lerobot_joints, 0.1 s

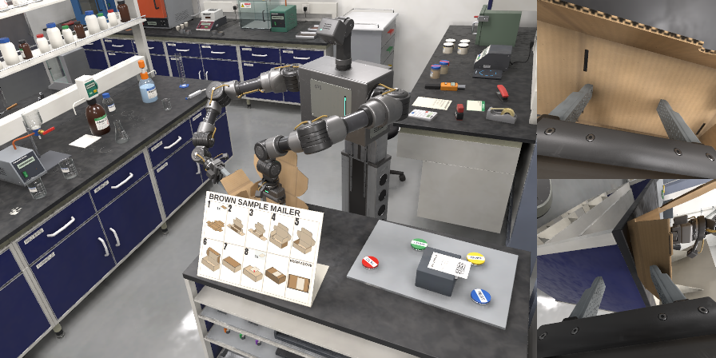R joints 74 57 -116 83 -8 53 -44, 495 -278 922, -2 92 -39, -2 39 92, 70. L joints 92 -5 -117 86 -63 4 3, 481 -11 905, 0 0 -100, 2 -100 0, 99. Torso joints 804. Base. Camera 1415 1117 1995, -53 -65 -54, -73 68 -9
{"right_j1.pos": 73.8, "right_j2.pos": 56.7, "right_j3.pos": -115.8, "right_j4.pos": 83.2, "right_j5.pos": -8.0, "right_j6.pos": 52.8, "right_j7.pos": -44.4, "right_grip.pos": 63, "left_j1.pos": 92.5, "left_j2.pos": -5.2, "left_j3.pos": -116.6, "left_j4.pos": 86.1, "left_j5.pos": -63.4, "left_j6.pos": 4.3, "left_j7.pos": 2.9, "left_grip.pos": 90, "t1.pos": 803.8, "forward.pos": 0.0, "left.pos": 0.0, "turn_left.pos": 0.0}

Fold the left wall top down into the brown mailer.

{"right_j1.pos": 75.7, "right_j2.pos": 57.1, "right_j3.pos": -115.7, "right_j4.pos": 86.1, "right_j5.pos": -9.5, "right_j6.pos": 50.4, "right_j7.pos": -43.7, "right_grip.pos": 63, "left_j1.pos": 91.8, "left_j2.pos": -5.3, "left_j3.pos": -117.0, "left_j4.pos": 85.4, "left_j5.pos": -63.0, "left_j6.pos": 4.2, "left_j7.pos": 2.5, "left_grip.pos": 90, "t1.pos": 803.1, "forward.pos": 0.0, "left.pos": 0.0, "turn_left.pos": 0.0}
